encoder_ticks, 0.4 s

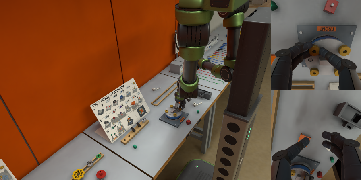R joints 32 -18 102 38 -68 108, 363 -321 921, 0 0 -100, -86 -51 0, 27, tips 0 -23 146, 12 21 146, -12 22 146. L joints -60 12 62 -22 -107 -35, 303 -85 873, 0 0 -100, 8 100 0, 14, tips 0 14 144, 12 -16 146, -12 -17 146. Torso joints 844. Base. Camera -292 983 1883, 57 -60 -56, -76 -64 -10
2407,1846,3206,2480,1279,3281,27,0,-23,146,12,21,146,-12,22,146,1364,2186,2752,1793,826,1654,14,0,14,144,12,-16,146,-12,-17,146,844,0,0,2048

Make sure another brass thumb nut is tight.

2407,1846,3206,2481,1279,3281,27,0,-22,146,12,21,147,-12,21,146,1339,2154,2795,1703,892,1490,0,0,-13,128,12,8,135,-12,9,135,844,0,0,2048
